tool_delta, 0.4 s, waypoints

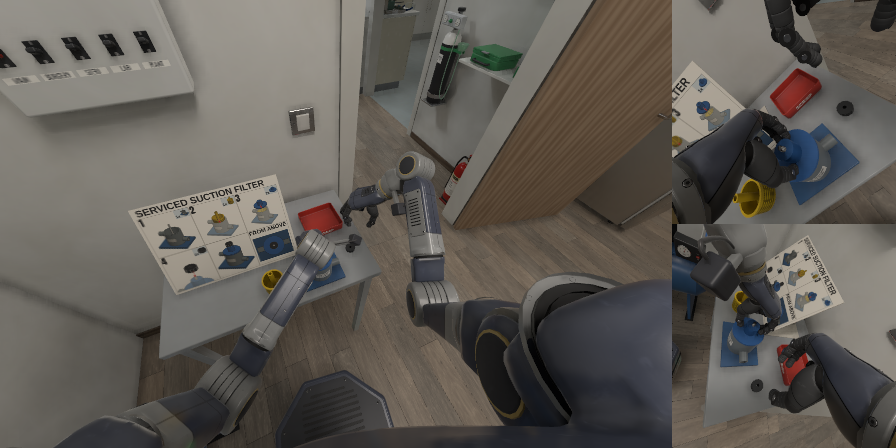R 70 548 447, 0 100 0, -98 0 20, 44, tips 15 17 124, 24 76 125, 6 76 125, -10 40 66, -21 39 60. L -58 632 384, 0 100 0, 25 0 -97, 40, tips 15 -19 125, 24 -74 126, 6 -74 126, -10 -40 66, -22 -39 60. Base. Camera 750, 0 78 63, 100 0 0

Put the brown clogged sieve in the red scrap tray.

R500500500500500499499t501500500i500499500m500499500r500500500l501500499 L500500500500500500486t500495500i500507500m500511500r500500499l500500500 B500500500
